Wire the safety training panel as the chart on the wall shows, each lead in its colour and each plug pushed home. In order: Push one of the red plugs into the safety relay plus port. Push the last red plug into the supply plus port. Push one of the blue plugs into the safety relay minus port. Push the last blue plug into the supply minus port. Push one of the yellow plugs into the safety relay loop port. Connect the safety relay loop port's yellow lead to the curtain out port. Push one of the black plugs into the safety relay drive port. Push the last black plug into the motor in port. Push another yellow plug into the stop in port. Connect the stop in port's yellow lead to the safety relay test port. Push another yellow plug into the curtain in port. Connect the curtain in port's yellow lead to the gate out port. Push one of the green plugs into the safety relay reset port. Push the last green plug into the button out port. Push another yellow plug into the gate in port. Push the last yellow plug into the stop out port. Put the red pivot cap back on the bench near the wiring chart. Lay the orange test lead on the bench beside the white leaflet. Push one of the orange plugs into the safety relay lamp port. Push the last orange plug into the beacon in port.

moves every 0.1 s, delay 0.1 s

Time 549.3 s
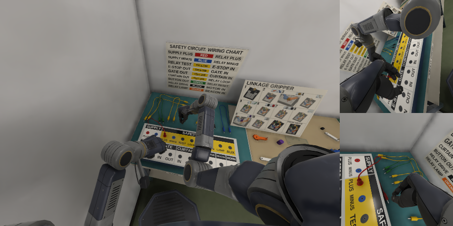C552 R518655356489597479442511581000t514539625i517550625m507544574r490540566l479539559e527628276 L485639301493599514417502445024t515473624i524434625m506434625r490460566l478461559e445635224 E489552

R499499498500482503500
R499499498500482503500
R499499498500482503500
R498499498501482503500
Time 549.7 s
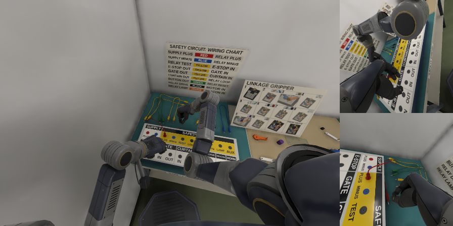C552 R517655355490597476422507562000t514539625i517550625m507544574r490540566l479539559e528625282 L485639301493599514417502445024t515473624i524434625m506434625r490460566l478461559e445635224 E489552

R499500498501482503500
R499500498500482503500
R499500498500483503500e501491516
R499502497500483503500i500502500
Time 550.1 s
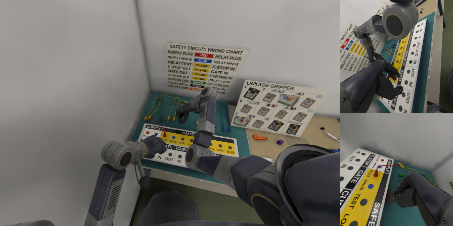C552 R517655355493596474407503537000t514539625i517550625m507544574r490540566l479539559e529622289 L485639301493599514417502445024t515473624i524434625m506434625r490460566l478461559e445635224 E489552

R498504497500485503500
R498509498500491501500
R499514498
R500510498
